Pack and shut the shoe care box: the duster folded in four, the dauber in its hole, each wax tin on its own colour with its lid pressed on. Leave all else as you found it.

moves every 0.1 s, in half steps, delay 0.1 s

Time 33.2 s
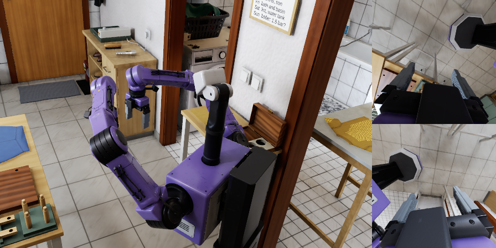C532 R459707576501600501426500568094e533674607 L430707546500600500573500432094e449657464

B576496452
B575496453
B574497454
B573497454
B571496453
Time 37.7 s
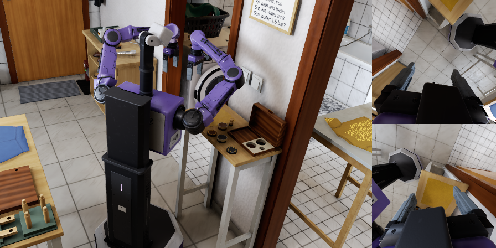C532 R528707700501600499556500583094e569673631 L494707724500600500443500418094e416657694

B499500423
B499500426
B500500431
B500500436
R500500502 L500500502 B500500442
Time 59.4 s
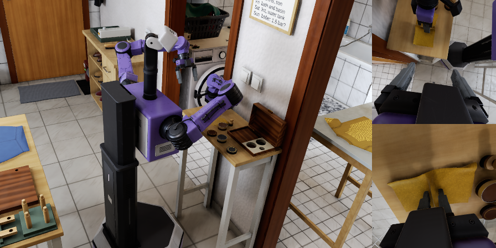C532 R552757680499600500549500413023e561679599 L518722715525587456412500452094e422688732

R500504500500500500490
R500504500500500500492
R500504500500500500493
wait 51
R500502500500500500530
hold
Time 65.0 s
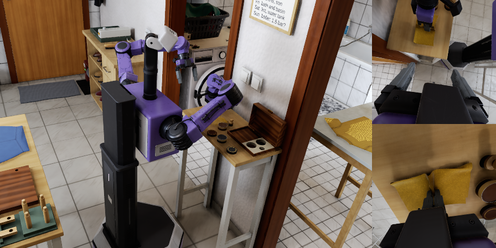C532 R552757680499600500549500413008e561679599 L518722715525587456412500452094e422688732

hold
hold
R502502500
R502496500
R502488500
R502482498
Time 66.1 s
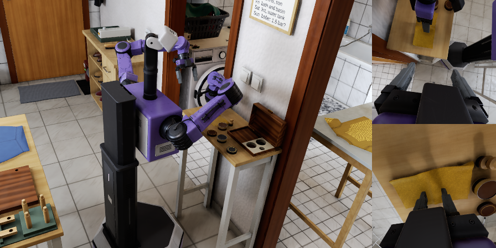C532 R552754680499600500549500413038e560678598 L518722715524587456412500452094e422688732

R500500500500500500490
hold
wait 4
R500508502
R500518502
R500522502
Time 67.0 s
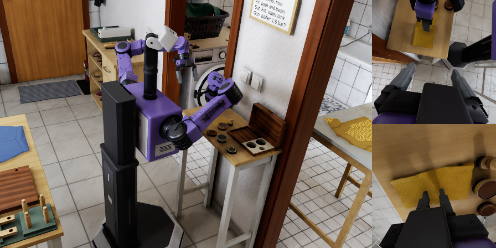C532 R552754680499600500549500413028e561678599 L518722715525587456412500452094e422688732

R500520502
R498514500
hold
hold
R500504500
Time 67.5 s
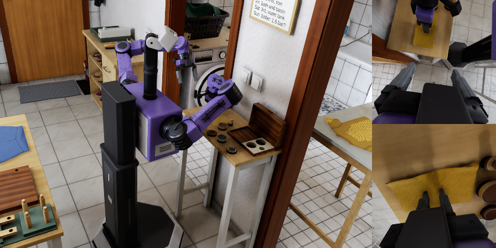C532 R552757680500600500549500413028e561679599 L518722715525587456412500452094e422688732

R500504500498500502490
R500504500498500502490
R500504500500500500491
R500504500500500500491
R500504500500500500495
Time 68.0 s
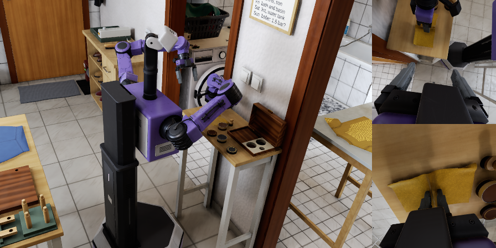C532 R552757680499600499549500413009e560679600 L518722715525586456412500452094e422688732

hold
R500504498
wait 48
R502502498500500500530
hold
hold
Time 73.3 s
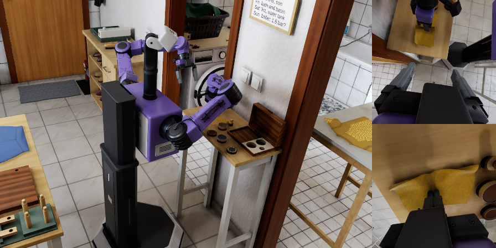C532 R552757680499600500549500413020e560679600 L518722715525586456412500452094e422688732

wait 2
R502496498
R502492498e505502497
R502490500
R500490500500500500516
hold
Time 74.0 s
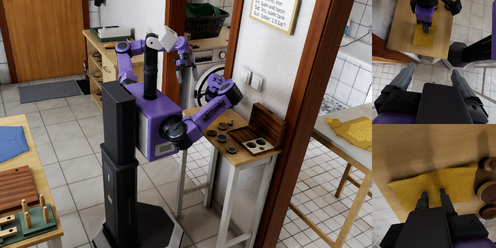C532 R553756680499600500549500413032e561679599 L518722715524587456412500452094e422688732

hold
hold
hold
R500504500
R500510500
R500514500
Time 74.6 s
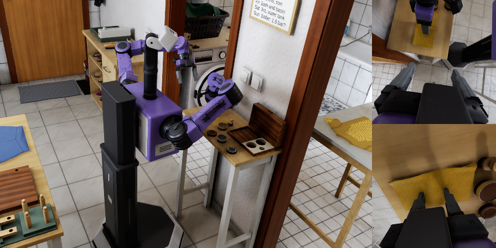C532 R553755680499600500549500413048e561679599 L518722715524587456412500452094e422688732

R500512500
R500508500
hold
hold
R500504500500500500490
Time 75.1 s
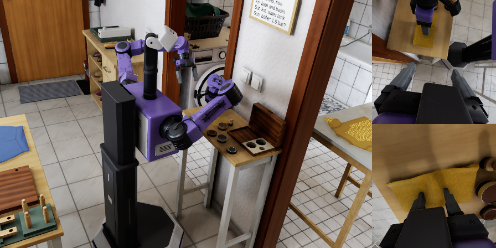C532 R553757680500600500549500413048e561679599 L518722715525587456412500452094e422688732

hold
R500504500500500500497
hold
R500504500500500500490
R500504500500500500490
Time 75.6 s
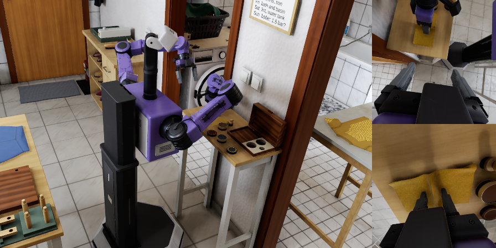C532 R553757680500600500549500413027e561679599 L518722715525586456412500452094e422688732

R500504500500500500495
hold
hold
hold
R500504500500500500490
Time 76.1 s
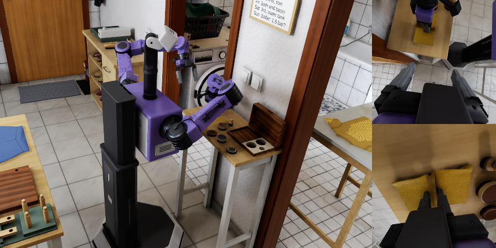C532 R553757680500600500549500413023e561679599 L518722715525587456412500452094e422688732

R500504500500500500490
R500504500500500500494
R500504500500500500494
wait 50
R502484500
R502462500
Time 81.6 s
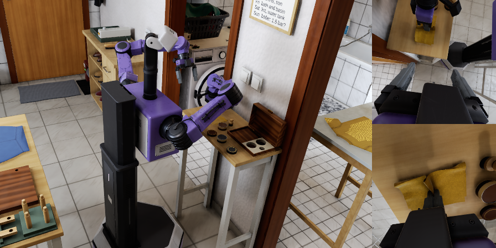C532 R553757680500600500549500413005e561679599 L518722715525587456412500452094e422688732

R502428502500502500495e490476490
R498404500e484470487
R503388496e483466484
R510386492
R527394479
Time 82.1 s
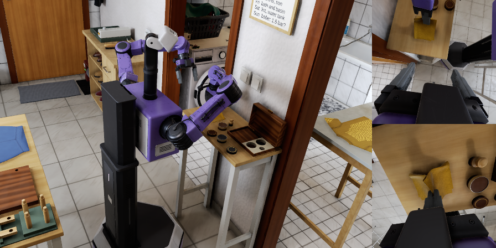C532 R553743680500600500548500412003e559674597 L518722715524586456412500452094e422688732

R547406463
R571430445e515484446
R583454434e527496440
R578476439
R562486450
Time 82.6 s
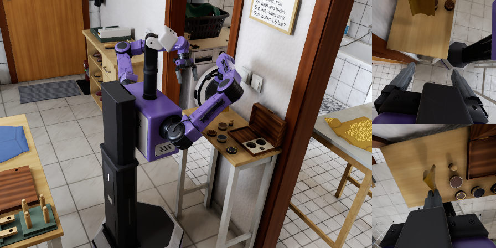C532 R563725673500600500548500412003e559669588 L518722715525586456412500452094e422688732

R535492470
R515496485
hold
hold
hold
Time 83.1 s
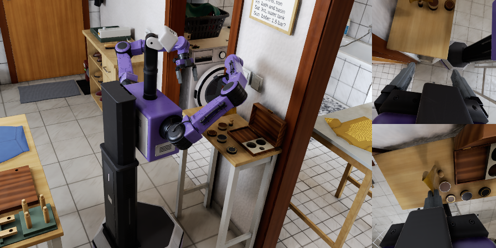C532 R571723666500600500548500412003e562669582 L518722715525586456412500452094e422688732

hold
R500500500
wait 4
R513502484
R529506467
R549518443500500502500e525514448
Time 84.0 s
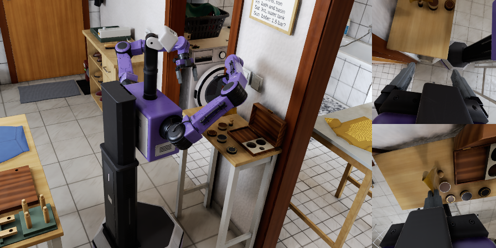C532 R572723665500600500548500413003e562669580 L518722716525586456412500452094e422688732

R558530426e532522433
R557548422e535530430
R552562429502500500500
R545564432507500504500
R543560433514500509500
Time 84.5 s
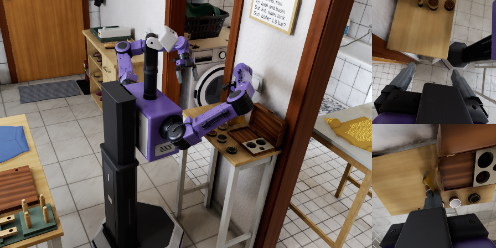C532 R582730652499600500548501413003e568674569 L518722715524587456412500452094e422688732

R539552431524500513500
R537552430529500516500e521570388
R535552432533500519500e514578386
R532550435533500519500e504578393
R530550443531500519500e497574405
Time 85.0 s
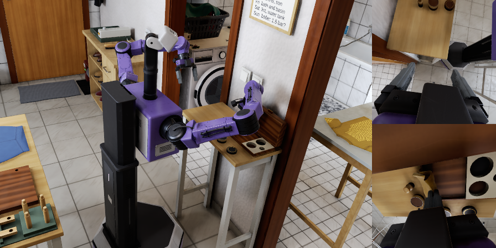C532 R591743637488598519547522415003e573689544 L518722715525586456412500452094e422688732

R527550450529500516500
R520544461524500513500
R515536468520500510500 L500500500
R508520481513500507500
R504510491
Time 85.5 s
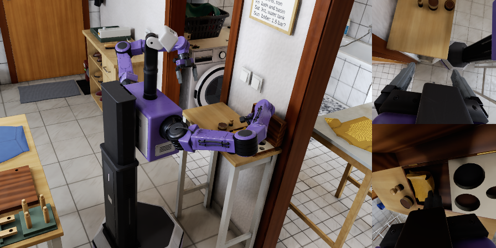C532 R595752628479591536544542421003e571700531 L518722715524587456412500452094e422688732

hold
hold
hold
hold
R500500500500500500514
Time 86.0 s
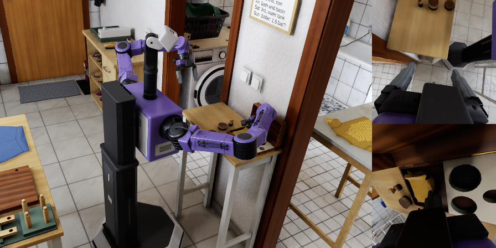C532 R596753627478590537544543421003e571700531 L518722715524586456412500452094e422688732

R500500500500500500512
hold
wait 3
R502482492498500500500
R505464485493500496500
R514444474478500487500
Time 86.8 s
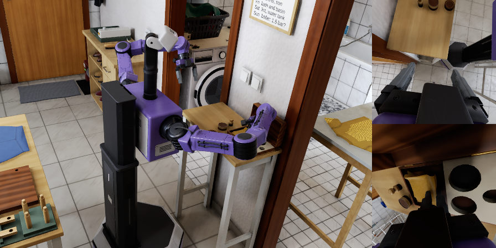C532 R596752627478590537544543421015e571699531 L518722715524587456412500452094e422688732

R516434473465500480500
R504428499468500477500
R487430534476502479500e503442556
R462448576484502478500e507444573
R446470603486502479527e507444593
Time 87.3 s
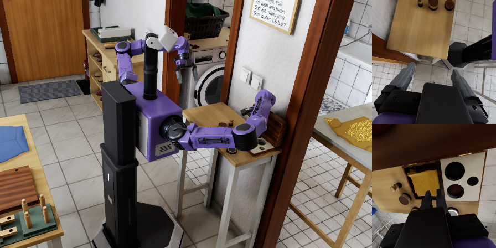C532 R596738627490597520548522415015e571688539 L518722715524587456412500452094e422688732

R434488619488502477500e503442611
R433500627489502475500e497444622
R431504625491502476500e490450627
R437508618490500478500e482456627
R450514592493500482500e483472603
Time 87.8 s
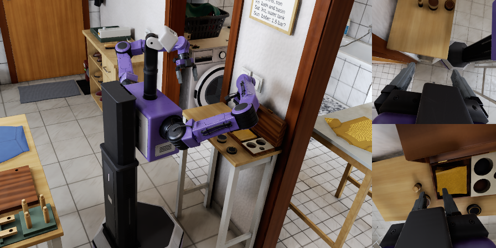C532 R584736651507599511549506413042e570677564 L518722715524587456412500452094e422688732

R466520564497500487500
R484518536
R495510515
hold
R500500500500500500500
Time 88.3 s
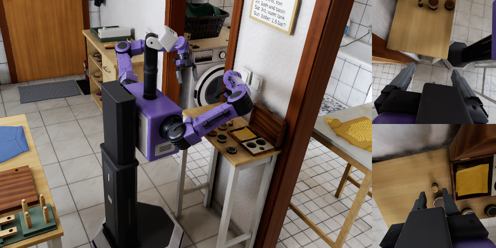C532 R578739662514599508549500413042e568675573 L518722716524587456412500452094e422688732

hold
R500500500
hold
hold
R500514498
R502528498
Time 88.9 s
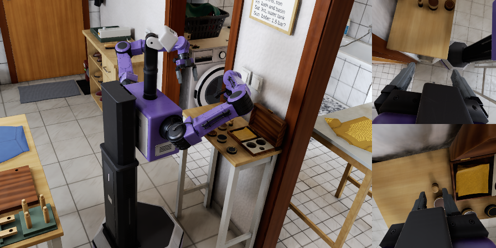C532 R578739662514599508549500413042e568675574 L518722715524587456412500452094e422688732

R504542499
R504550499
R502548498e512522502
R498540498
R498524500
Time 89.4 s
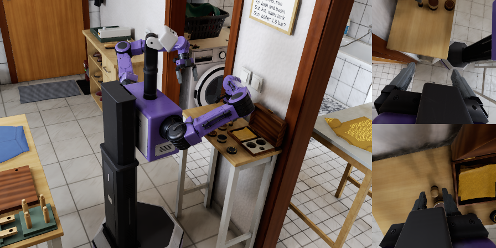C532 R579747662514599508549500413042e570678574 L518722715524586456412500452094e422688732

hold
hold
hold
R500500500500500500460
R500500500500500500460
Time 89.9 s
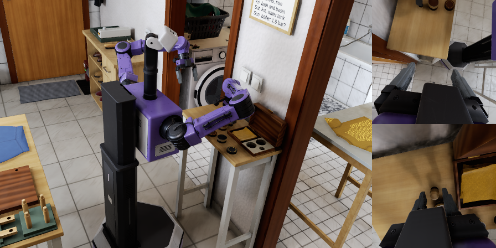C532 R579750662514599508549500413042e571679574 L518722715525586456412500452094e422688732

R500500500500500500470
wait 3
R500478498
R503456495
R516430475
R529422451e495482444
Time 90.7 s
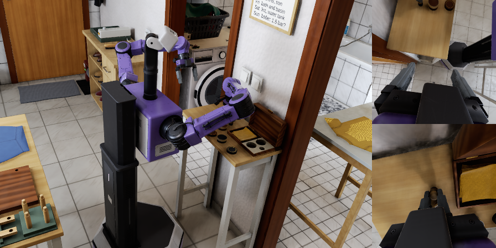C532 R579746661514599508549500413019e569677573 L518722716524586456412500452094e422688732

R545436422e501494418
R557460402e506508403
R564482389e505520397
R565492385e501526396
R566496381e497534395
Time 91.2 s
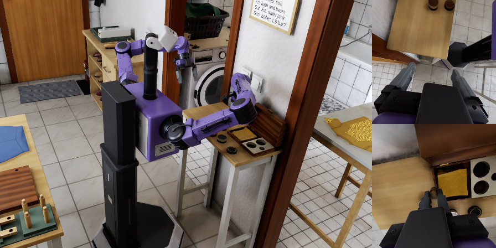C532 R589736644514599509549501413019e570678553 L518722715524586456412500452094e422688732

R566496379e493538398
R569498377e488542401
R566502379e485546407
R566506379e482550412
R561512384e481552423
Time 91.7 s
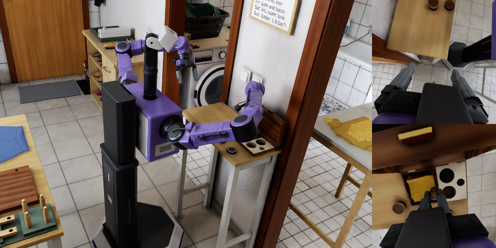C532 R603735620514599509549501413019e568687533 L518722715525586456412500452094e422688732

R548520408
R532528437
R517524467
hold
hold
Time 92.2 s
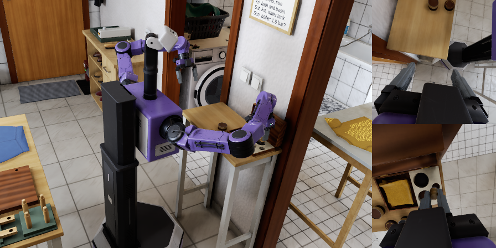C532 R610739605514599508549501413019e566694525 L518722715524587456412500452094e422688732

hold
hold
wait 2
R500518498
R503536496
R503544496
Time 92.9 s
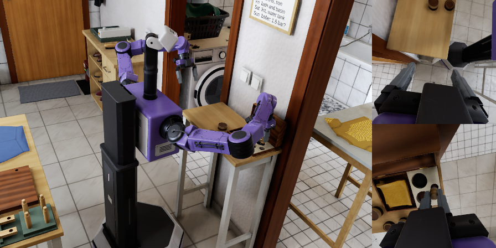C532 R611740604514599508549500413019e565694525 L518722715524587456412500452094e422688732

R502542498
R502534500
R500528502
R500518502
R500510500
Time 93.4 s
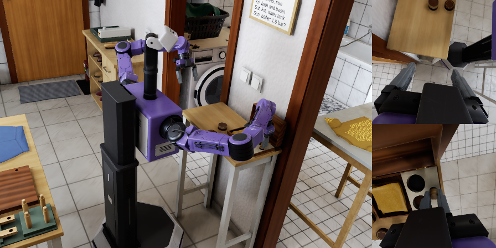C532 R611748604514599508549500413019e566696524 L518722715524587456412500452094e422688732

R500504500
hold
hold
R500502500500500500517
hold
hold
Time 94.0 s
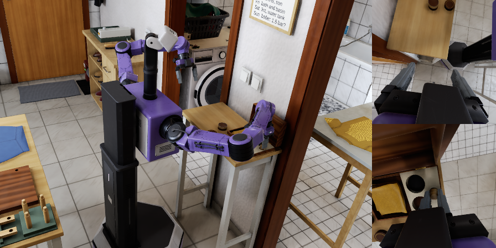C532 R611749604514599508549500413022e566697524 L518722715525586456412500452094e422688732

hold
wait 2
R498478502
R489458502
R453450498
R411458494
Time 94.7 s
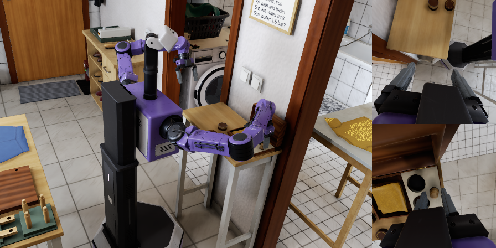C532 R610746604514599508549500413036e565695523 L518722715524587456412500452094e422688732

R378474489e474518460
R362488487500502500534
R358500485
R362508483
R393524486
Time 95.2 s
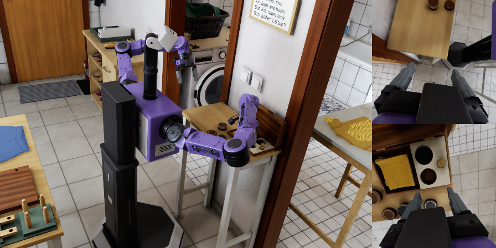C532 R588741602515598509548500412070e560699516 L518722715524586456412500452094e422688732

R429534489
R464532495
hold
hold
hold
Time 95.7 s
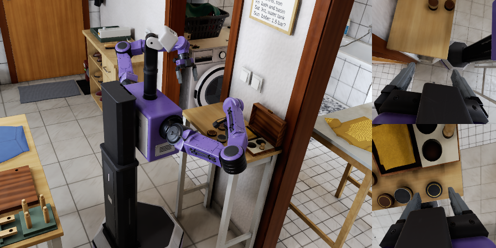C532 R574746600515599508548500412070e558703513 L518722715524587456412500452094e422688732

R498500500
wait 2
R500514500
R500528502
R500542502
R500548502
